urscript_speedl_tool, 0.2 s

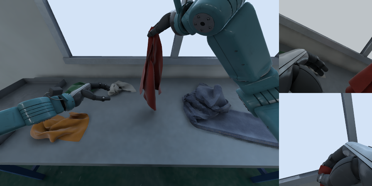R 45 55 416, -68 52 51, 47 -22 85, 0, tips 16 42 123, 21 55 125, 5 54 125. L -150 275 330, 91 35 24, 26 0 -97, 63, tips 15 -8 125, 21 -86 125, 4 -86 126. Base. Head 0 40. Camera 465, 0 64 77, 100 0 0

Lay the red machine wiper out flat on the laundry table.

speedl(in_tool([0.005, 0.005, -0.002, -0.32, 0.26, 0.36]), a=5) # right
rq_move(255) # right
set_thumb([0.000, 0.000, 0.000]) # right
set_index([0.000, 0.000, 0.000]) # right
set_middle([0.000, 0.000, 0.000]) # right
speedl(in_tool([0.000, 0.000, 0.000, 0.00, 0.00, 0.00]), a=5) # left
rq_move(87) # left
set_thumb([0.000, 0.000, 0.000]) # left
set_index([0.000, 0.000, 0.000]) # left
set_middle([0.000, 0.000, 0.000]) # left
set_base([0.000, 0.000, 0.00])
set_head([0.00, 0.00])
